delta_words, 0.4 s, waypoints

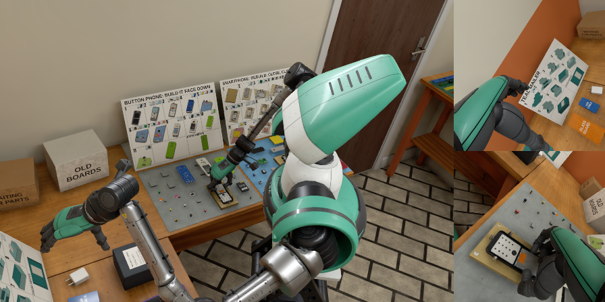R 104 1258 1243, 1 100 1, -87 2 -49, 19, tips 16 23 107, 17 69 108, 6 44 67, -10 41 59, -22 40 54. L -243 806 600, 0 100 0, 100 0 -9, 96, tips 15 12 123, 21 -106 124, 4 -106 125, -13 -107 122, -28 -104 102. Base. Camera 2098, 7 64 76, 99 -11 0

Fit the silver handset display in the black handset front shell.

R left 1 near 1 open 6t500497500i500505500m500500503r500500502l500500502 B500500501
